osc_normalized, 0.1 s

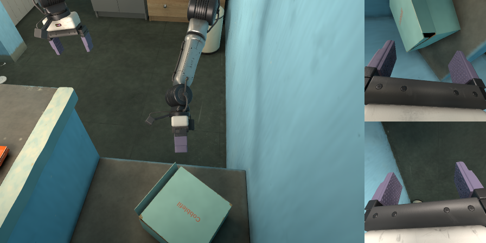R 436 -82 377, 6 18 -98, 45 -88 -13, 94. L 492 349 163, 69 42 -59, -50 -31 -81, 94. Base. Camera 877 566 863, -54 -30 -78, -48 88 0

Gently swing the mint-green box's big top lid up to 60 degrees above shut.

[0.000, 0.000, 0.000, 0.000, 0.000, 0.000, -1.00, 0.046, 0.056, 0.001, 0.000, 0.000, 0.000, -1.00, 0.000, 0.000, 0.000]
